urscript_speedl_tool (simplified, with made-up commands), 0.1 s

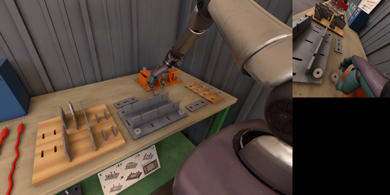R 68 400 701, 0 100 -1, -98 0 -18, 38, tips 15 20 124, 24 74 125, 6 73 125, -10 40 65, -21 39 59. Base. Camera 434, 0 56 83, 100 -1 0

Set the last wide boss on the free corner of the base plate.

speedl(in_tool([0.005, -0.002, 0.083, 0.00, 0.00, 0.00]), a=5)
rq_move(158)
set_thumb([-0.001, 0.021, 0.000])
set_index([0.000, -0.025, 0.000])
set_middle([0.000, -0.020, 0.000])
set_ring([0.000, 0.000, 0.000])
set_little([0.000, 0.000, 0.000])
set_base([0.000, 0.000, 0.00])
